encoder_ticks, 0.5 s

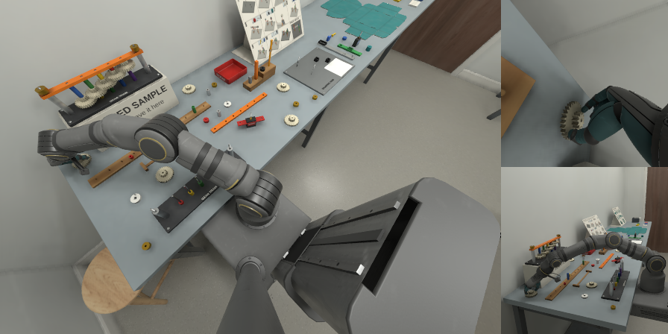R joints -18 55 28 56 -45 30 -15, 636 335 21, 44 -24 -87, 48 88 0, 24, tips 13 14 105, 13 64 105, 5 37 63. Torso joints 420. Base. Camera -17 114 551, 31 -32 -90, -72 -69 0
1845,2672,2368,2688,1537,2389,1875,24,13,14,105,13,64,105,5,37,63,420,0,0,2048

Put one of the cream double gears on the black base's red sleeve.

1845,2672,2368,2688,1537,2389,1875,11,13,23,105,13,55,105,5,37,63,420,0,0,2048
